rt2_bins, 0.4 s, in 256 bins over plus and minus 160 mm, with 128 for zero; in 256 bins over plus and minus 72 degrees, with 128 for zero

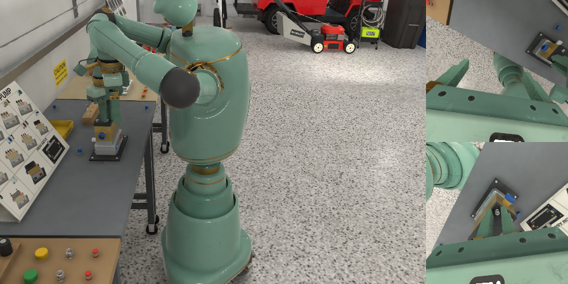R 383 73 1010, 0 0 -100, 80 61 0, 17. L 350 271 1122, 0 0 -100, 5 -100 0, 110. Base. Camera 331 1276 1567, -24 -84 -49, -97 25 4

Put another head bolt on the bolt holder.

0 129 128 127 128 128 46 215 128 128 128 128 128 128 0 128 128 128
